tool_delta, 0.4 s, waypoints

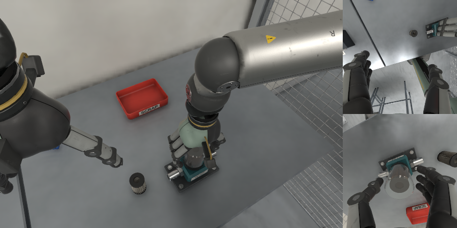R 69 514 261, 0 100 0, -98 0 -22, 76, tips 0 -48 145, 23 45 147, 0 46 147, -23 45 147. L -155 302 131, 0 100 0, 99 0 12, 126, tips 0 76 145, 23 -74 147, 0 -74 147, -23 -74 147. Base. Camera 625, 1 80 60, 100 -1 0

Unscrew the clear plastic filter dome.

R500500501500500577499t500500500i500501500m500500500r500500500 L500500501 B500500500
